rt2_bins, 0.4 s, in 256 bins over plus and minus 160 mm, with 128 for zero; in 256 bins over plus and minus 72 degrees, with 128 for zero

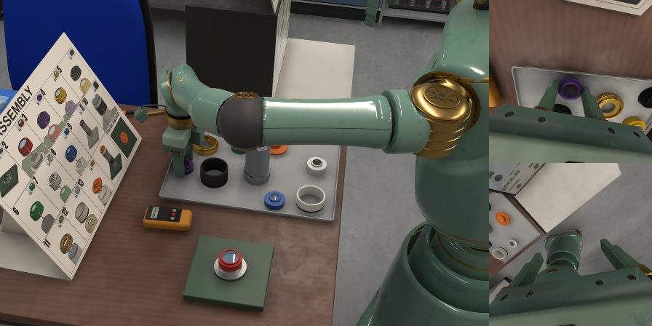R 380 -158 263, 0 0 -100, 0 -100 0, 110. L 602 300 18, 0 0 -100, 29 -96 0, 43. Base. Camera -87 1172 1032, 39 -63 -67, -84 -54 3

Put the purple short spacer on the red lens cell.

0 128 128 128 128 128 128 0 128 128 155 128 128 127 168 128 128 128
